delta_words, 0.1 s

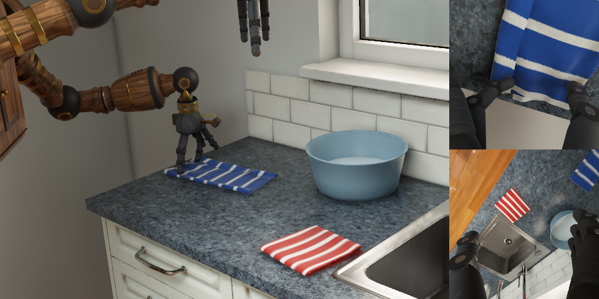R 42 272 1404, 0 100 0, 3 0 100, 126, tips 0 -75 145, 23 74 147, 0 74 147, -23 74 147. L -144 694 1885, 0 100 0, -48 0 -88, 76, tips 0 72 146, 23 -97 134, 0 -21 146, -23 -100 132. Camera 718, -3 34 94, 100 8 0

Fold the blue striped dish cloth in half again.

R right 0 L up 19 tipaway 0 open 5t500505498i500496497m500500500r500500500
